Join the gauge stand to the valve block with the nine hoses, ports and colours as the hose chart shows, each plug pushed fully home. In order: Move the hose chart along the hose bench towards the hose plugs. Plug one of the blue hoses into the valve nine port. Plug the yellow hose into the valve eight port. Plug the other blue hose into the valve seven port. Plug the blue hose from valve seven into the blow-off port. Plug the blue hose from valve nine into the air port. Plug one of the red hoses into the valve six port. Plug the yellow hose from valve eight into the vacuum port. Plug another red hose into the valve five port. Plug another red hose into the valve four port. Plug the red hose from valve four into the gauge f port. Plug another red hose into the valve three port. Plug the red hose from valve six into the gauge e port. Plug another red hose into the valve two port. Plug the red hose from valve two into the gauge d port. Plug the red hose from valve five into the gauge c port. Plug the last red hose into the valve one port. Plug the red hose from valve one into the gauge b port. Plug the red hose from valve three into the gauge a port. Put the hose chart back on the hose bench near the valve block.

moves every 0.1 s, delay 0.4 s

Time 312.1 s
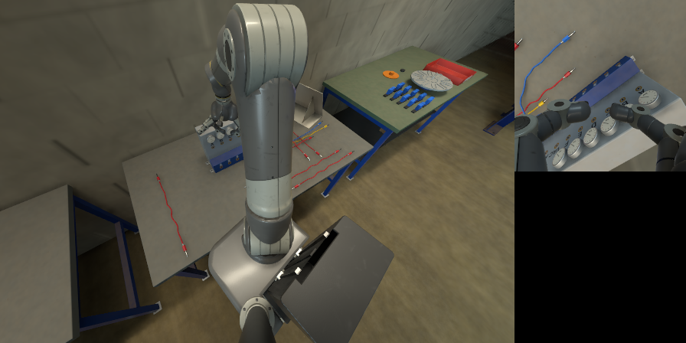C556 R466643401495600501401495516022t500476658i530625657m500522660r470622659e502527320 E456556

B466500499
B479500500
B491500499
B499500494
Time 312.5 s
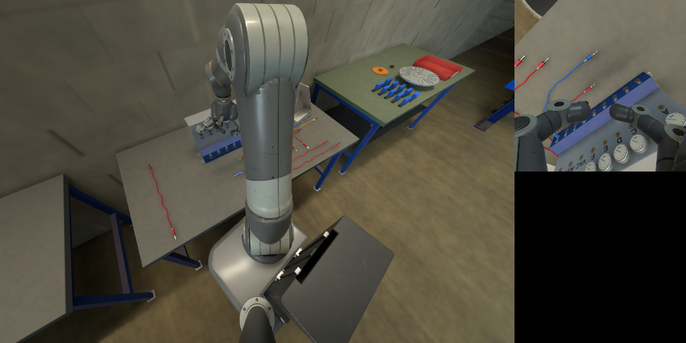C556 R465643401495600501401495516022t500476658i530625657m500522660r470622659e502527320 E456557

B501500485
B501500474
R502500500 B500500464
R502500501 B500500455
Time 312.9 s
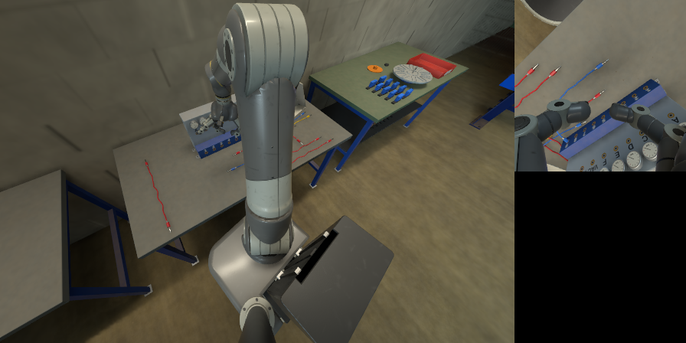C556 R465643401495600501401494516022t500476658i530625657m500522660r470622659e502527320 E456557

B500500447
B500500440
B500500433
R501500500 B500500428
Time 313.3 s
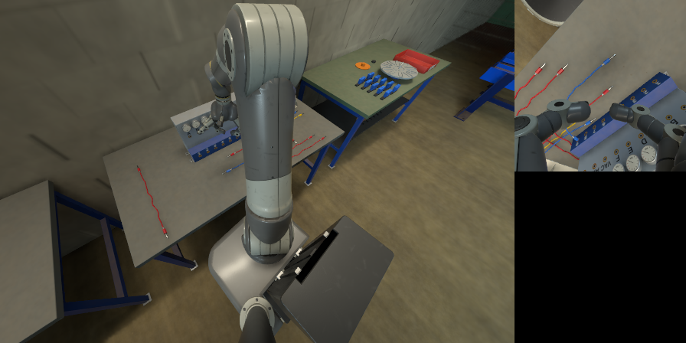C556 R466643401495600501401495516022t500476658i530625657m500522660r470622659e502527320 E456556

B500500425
B500500422
B500500421
B500500422
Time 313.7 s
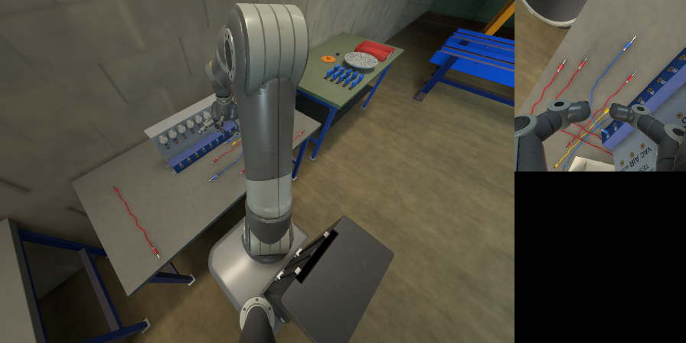C556 R466643401495600501401495516022t500476658i530625657m500522660r470622659e502527320 E456556

B500500424
B500500426
B500500431
B500500437
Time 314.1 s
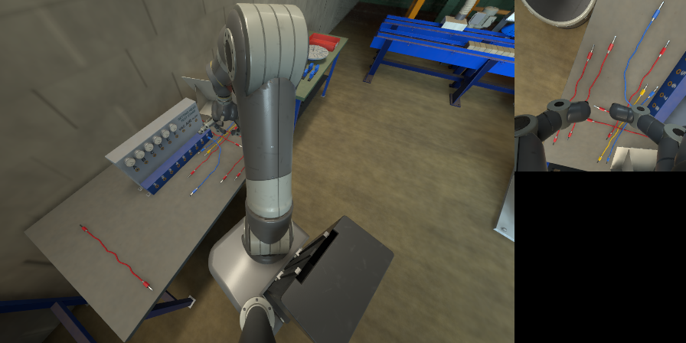C556 R466643401495600501401495516022t500476658i530625657m500522660r470622659e503527320 E456556

B500500443
B500500451
R499500500 B500500460
B500500470
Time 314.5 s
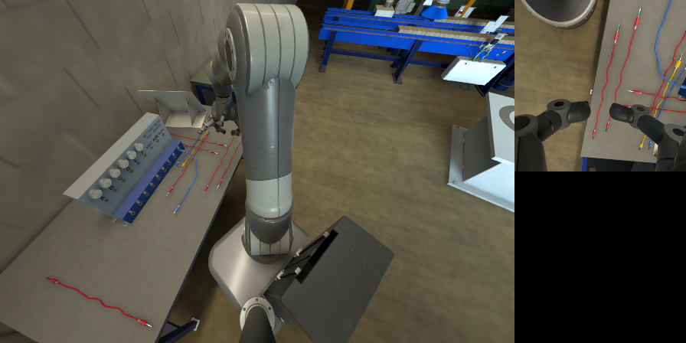C556 R466643401495600501401495516022t500476658i530625657m500522660r470622659e502527320 E456556

R499500499 B500500480
B500500490
R499499499 B504500497
B514500500
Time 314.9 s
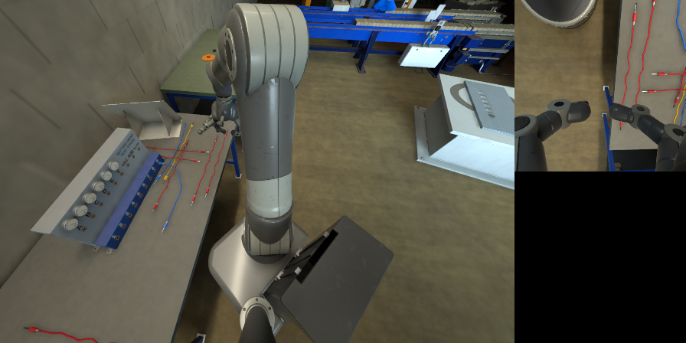C556 R466643401495600501401495516022t500476658i530625657m500522660r470622659e502527320 E456556

B527500501
B539500501
B549500501
R499501501 B556500500
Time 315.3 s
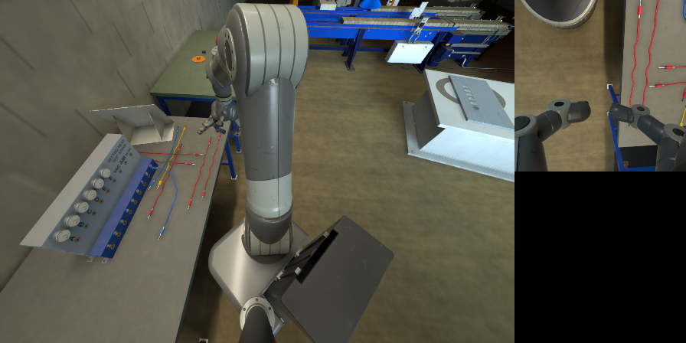C556 R466643401495600501401494516022t500476658i530625657m500522660r470622659e502527320 E456556

B559500500
B560500500
B557500500
B551500500
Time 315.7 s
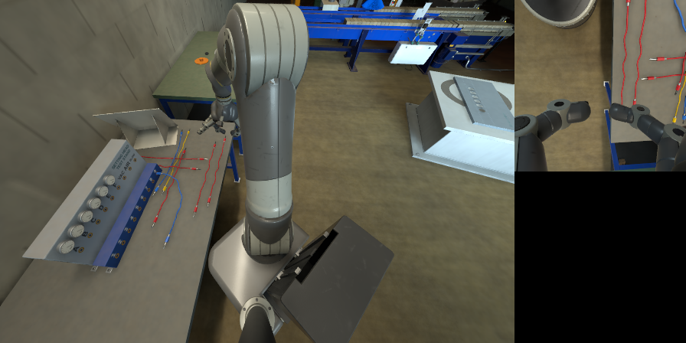C556 R466643401495600501401495516022t500476658i530625657m500522660r470622659e502527320 E456556

B543500500
B532500500
B518500500
B507500504
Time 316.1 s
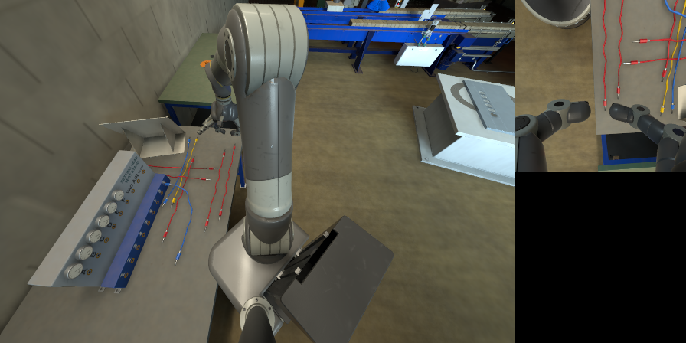C557 R466643401495600501401495516022t500476658i530625657m500522660r470622659e503527320 E456556

B507500516
B513501533
R496501501 B519501547
B521501550
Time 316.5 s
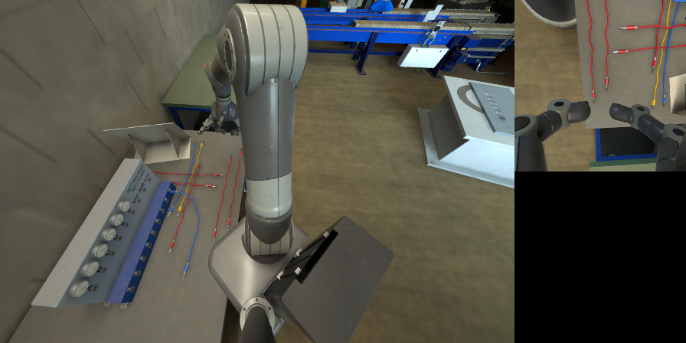C557 R466644400495600501401495516022t500476658i530625657m500522660r470622659e503527319 E456556

B519501544
B512501530
B505500512
R503499500
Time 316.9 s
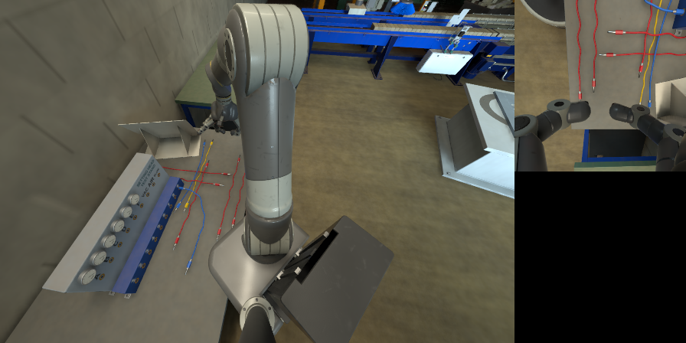C557 R465643401495600501401494516022t500476658i530625657m500522660r470622659e502527319 E456556

hold
hold
hold
hold
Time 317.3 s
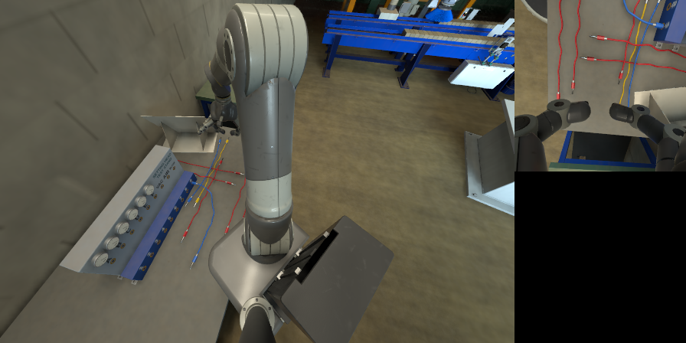C556 R465643401495600501401495516022t500476658i530625657m500522660r470622659e503527320 E456556

hold
E510500
E533500
E565500
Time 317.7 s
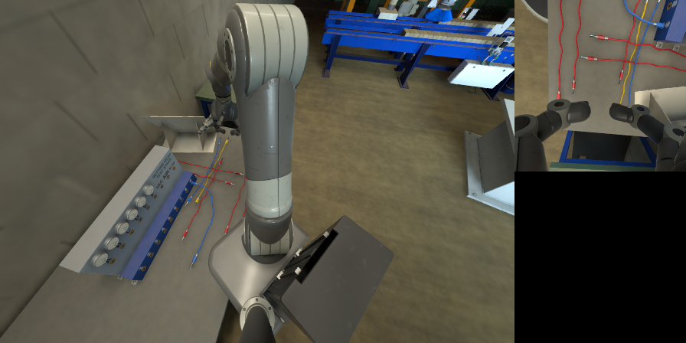C556 R466643401495600501401495516022t500476658i530625657m500522660r470622659e502527320 E456556

E597500
E623500
E640500
E645500
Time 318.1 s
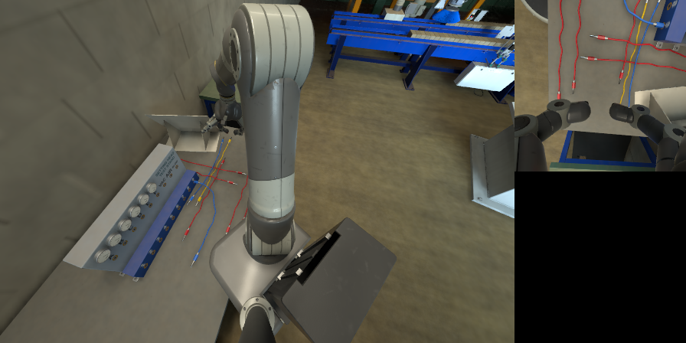C556 R473643402495600501402495520022t500476658i530625657m500522660r470622659e506527320 E458556

E638500
E620500
E593500
E558500
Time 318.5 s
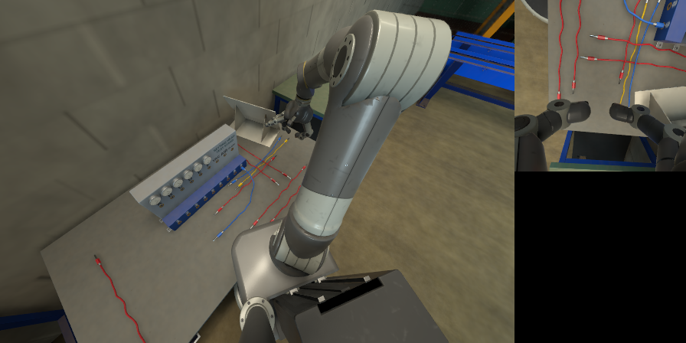C556 R555643395496600503423495563022t500476658i530625657m500522660r470622659e546527307 E486556

hold
hold
hold
hold
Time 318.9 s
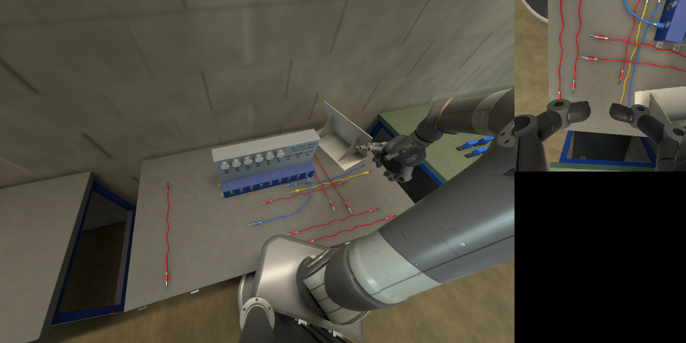C556 R631643342498600505468495594022t500476658i530625657m500522660r470622659e577527272 E518556

hold
hold
R504507504500500499500
R509515509
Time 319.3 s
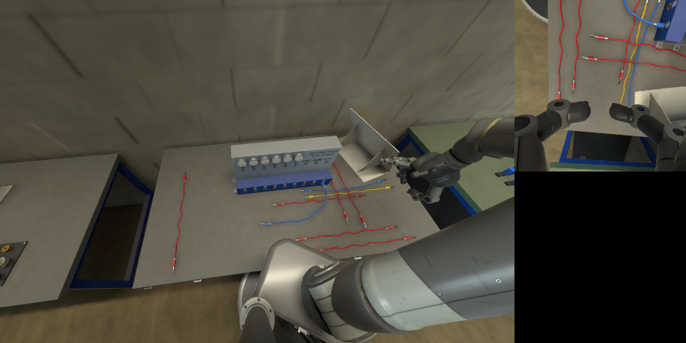C556 R642643329499600505477495597022t500476658i530625657m500522660r470622659e581527264 E524556

R515523514501500498500
R520530517501500496500
R523537521501500495500
R526543526502500494500
R528546528502500494500
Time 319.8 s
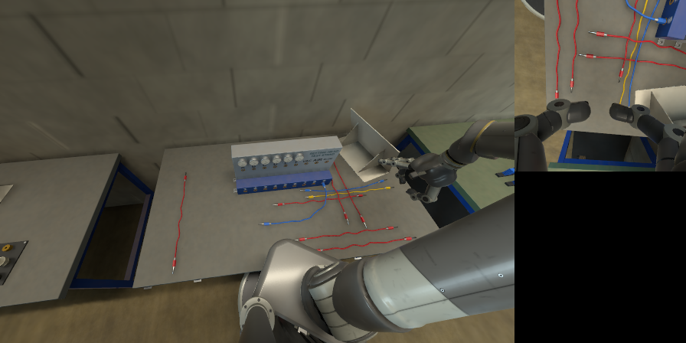C556 R645648331500600505477495597022t500476658i530625657m500522660r470622659e584529266 E524556

R528546527502500494500
R528545527502500493500
R528545528503500493500
R528546528503500493500
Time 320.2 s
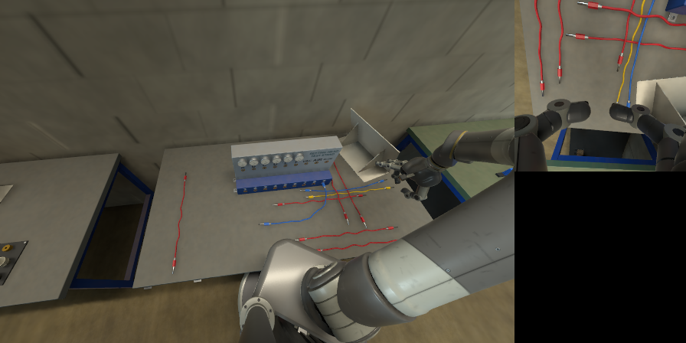C556 R655665341507600506477495597022t500476658i530625657m500522660r470622659e595537275 E524556

R528545528502500493500
R524539525502500493500
R520532521502500493500
R515523515502499495500
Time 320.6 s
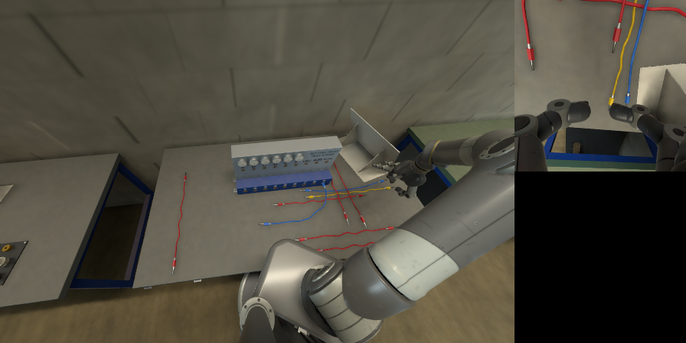C556 R668685353515599508477495597022t500476658i530625657m500522660r470622659e606552288 E524556

R511516511502499496500
R508511507
R504507505
hold
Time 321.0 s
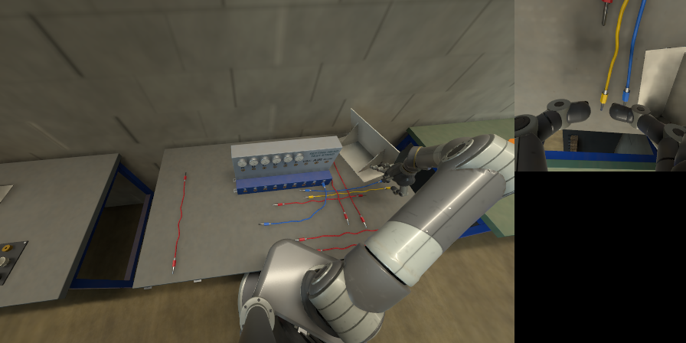C556 R678702363523597510477496597022t500476658i530625657m500522660r470622659e612569300 E524556

hold
R500500500
hold
hold
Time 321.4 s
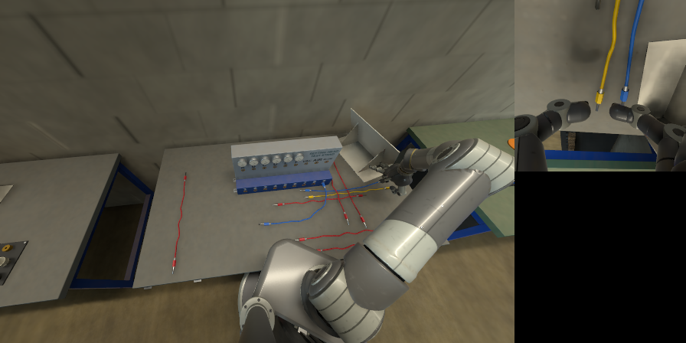C556 R681706366525596511476495597022t500476658i530625657m500522660r470622659e613575303 E524556

hold
R501505500502500500500t500502500m500498499r500502498
R503511501503500500500t500506498i500496503m500491496r500500499
R505517502504500501500t500503500i500499500m500497499r500503498
R506520503504500501500t500507497i500496504m500491496r500501499
R505522503503500500500t500501500i500502498m500499501r500505496
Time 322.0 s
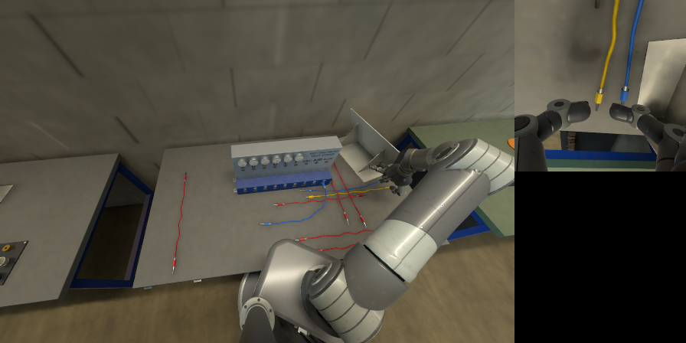C556 R681706367525596512476494597022t500476658i530625657m500522660r470622659e614575303 E524556

R505521504502500500500t500504498i500496504m500493497r500501499
R504517503t500498502i500502498m500505503r500505496
R504514502
R503510502i500505496
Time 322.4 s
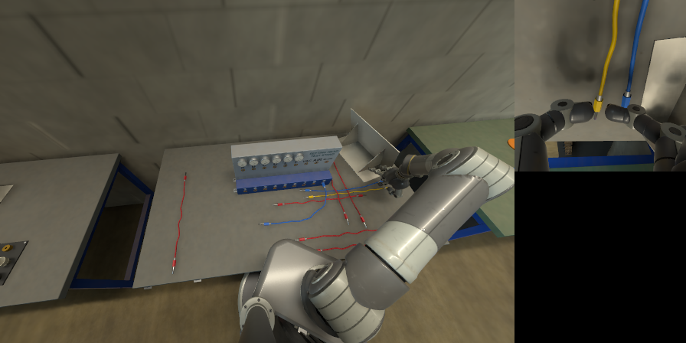C556 R683714368524596517476489597010t500481656i530623659m500515657r470620661e617580302 E524556

R501507501i500504496
hold
R500503500t500498501i500501499
Rt500503501m500496500
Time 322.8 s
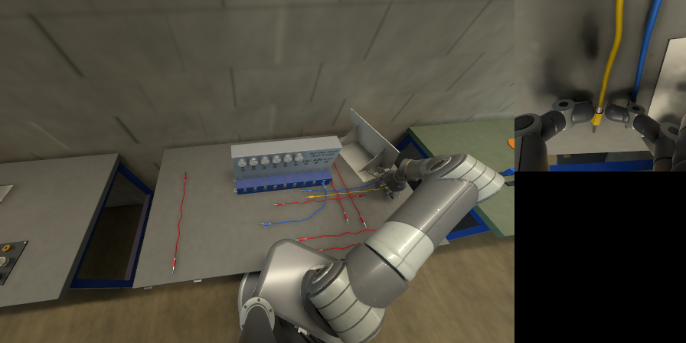C556 R685722369524595518476488596013t500480657i530622660m500517659r470624658e620587303 E524556

Rt500504501
Rm500495500
Rt500503501m500496500
R499503500t500503501m500496500
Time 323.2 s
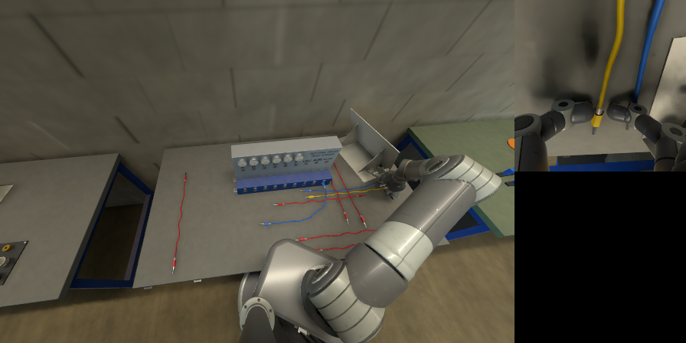C556 R686722369524595518476488596014t500481656i530625657m500518660r470625657e620589304 E524556

Rt500498501m500499501
Rt500505497i500497503m500489494r500497503
Rt500513491i500493506m500477484r500493506
Rt500519486i500493506m500470476r500493506
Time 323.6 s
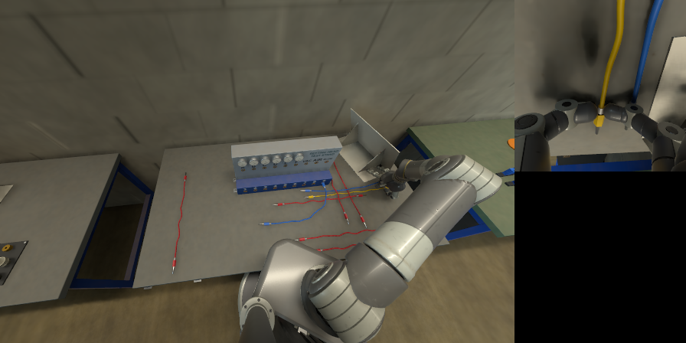C556 R686722369524595518476488596006t500485657i530624657m500514660r470625657e620589304 E524556

R499500500t500520487i500492506m500470478r500492506
R499496500t500517490i500492506m500474482r500492506
R500491500t500515492i500492506m500475483r500492506
R500487500t500513493i500492505m500477485r500492505
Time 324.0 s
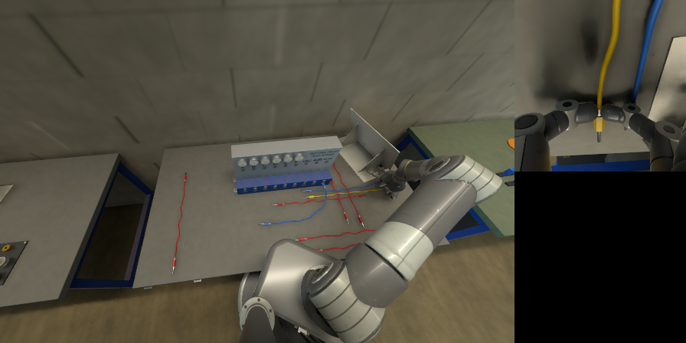C556 R686722369524595518476488596000t500486656i530620661m500509658r470621660e620589304 E524556

R500485500t500512494m500480488r500493504
R500487500t500510495i500498501m500483490r500496502
R500490500t500508496i500498501m500486492r500498501
R500492500t500506497i500501499m500489494r500501499
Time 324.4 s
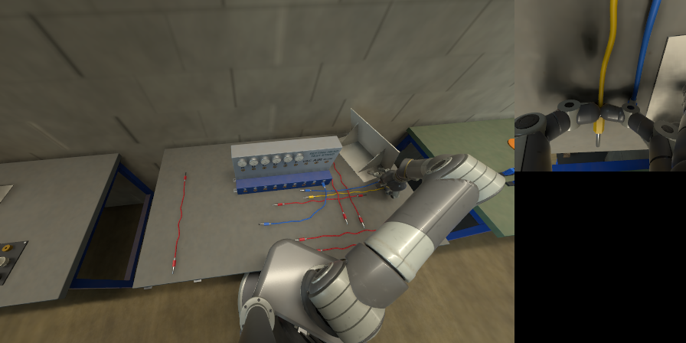C556 R685720369524595518476488596000t500488656i530611668m500510659r470612667e620587303 E524556

R500496500t500504498i500503498m500493496r500504498
Rt500502499i500506496m500495498r500507496
R500500500i500507495r500507495
Rt500503499i500506496r500506496
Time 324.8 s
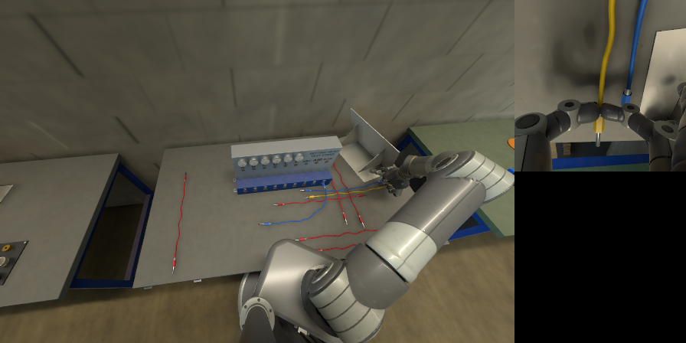C556 R686714369524595518476488596000t500487657i530607670m500510660r470606670e619583302 E524556

Rm500494497
R500499499
R498496495500498500500t500505498m500492496r500499500
R494491491500496500500t500505497m500492495r500499500
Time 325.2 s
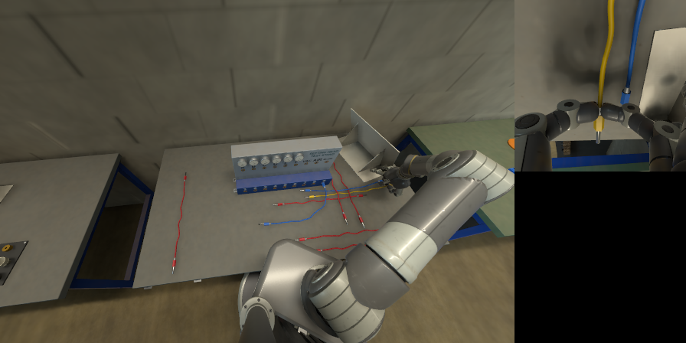C556 R685714369524595518476488596001t500487658i530613666m500510660r470613666e619582302 E524556

R490481485500492500500
R486472480499488501500t500506496i500498501m500490494r500499501
R484459479499485502500
R484449482498483502500t500507496i500498501m500489494r500498502
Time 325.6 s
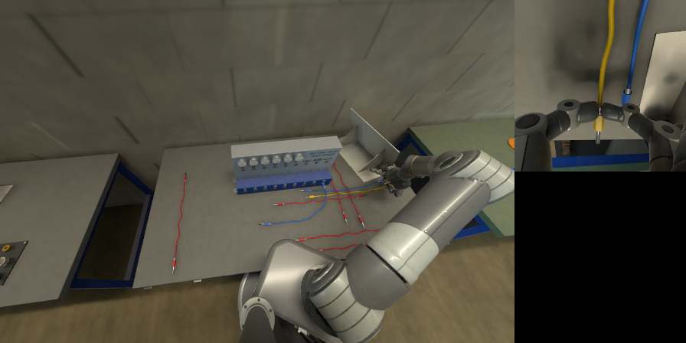C556 R685713368524595518474488596000t500487658i530616664m500510660r470615665e619581301 E524556

R485442489498482502500i500499501m500488493
R486440497497483503500
R489440504497485503500t500508495i500498501m500486492r500498501
R490440509497486503500
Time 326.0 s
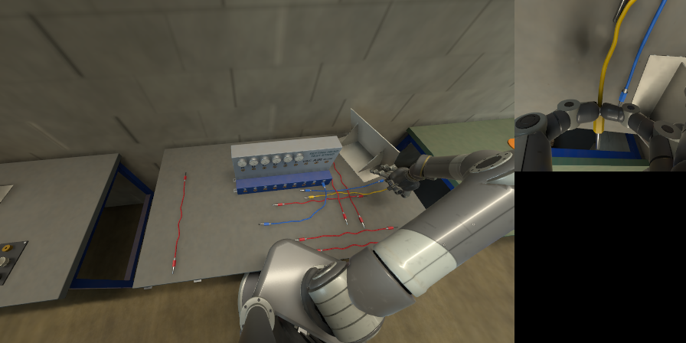C556 R678698360519596522456489589000t500487658i530614665m500510660r470614665e619568290 E524556

R489439513497486503500t500509495i500498501m500485491r500498501
R488439516496487503500
R487441519496489503500t500510494i500499501m500484490r500498501
R486442521496490503500t500511493i500498502m500483489
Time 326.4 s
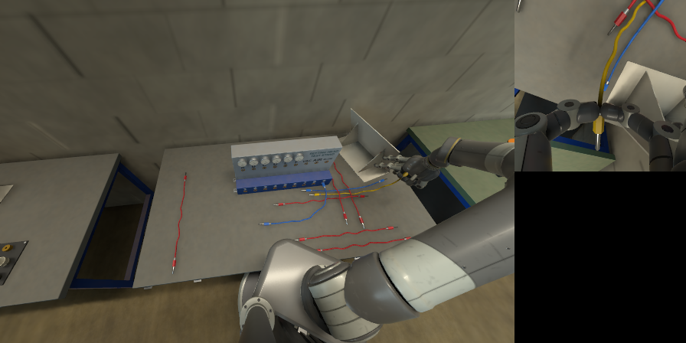C556 R672672359512597522436490576000t500487658i530612667m500510660r470612667e614554278 E524556

R483443522496490502500
R479444522497491502500t500512493i500498502m500481488r500499501
R473446522497493502500
R468449521496494501500t500513492i500498501m500480487r500498502
